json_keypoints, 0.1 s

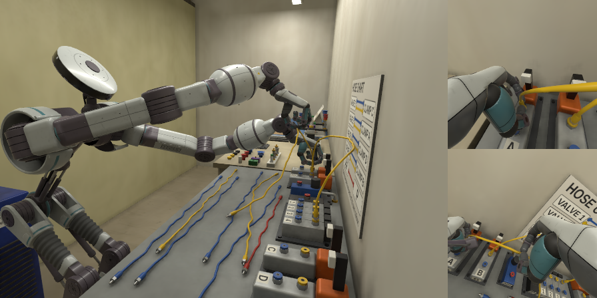R 960 260 265, 8 0 -100, 99 -9 8, 0, tips 24 49 134, 28 67 136, 9 56 79. L 1033 436 71, 24 -33 -91, -83 -56 -1, 0, tips 25 -43 132, 32 -69 135, 9 -56 79. Base. Camera 1027 -892 433, -30 93 -22, 95 32 1
{"right": {"points": [950.7, 260.7, 384.9, 950.5, 261.0, 264.5, 970.3, 259.2, 266.1], "thumb": [24.5, 48.5, 133.8], "index": [28.1, 67.1, 136.4], "middle": [8.7, 55.9, 78.6]}, "left": {"points": [1004.8, 475.9, 180.9, 1025.0, 430.5, 71.2, 1041.5, 441.8, 71.4], "thumb": [24.8, -42.9, 132.1], "index": [31.7, -68.9, 135.1], "middle": [8.9, -56.2, 78.8]}, "base": [0.0, 0.0, 0.000]}

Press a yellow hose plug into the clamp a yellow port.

{"right": {"points": [951.3, 260.6, 384.9, 951.0, 261.0, 264.5, 970.9, 259.2, 266.1], "thumb": [25.0, 56.5, 129.7], "index": [29.4, 58.7, 131.7], "middle": [8.7, 55.7, 78.3]}, "left": {"points": [1006.2, 475.7, 182.8, 1026.2, 430.3, 73.1, 1042.7, 441.6, 73.3], "thumb": [28.9, -56.0, 126.8], "index": [30.4, -55.7, 127.0], "middle": [8.9, -56.2, 78.7]}}
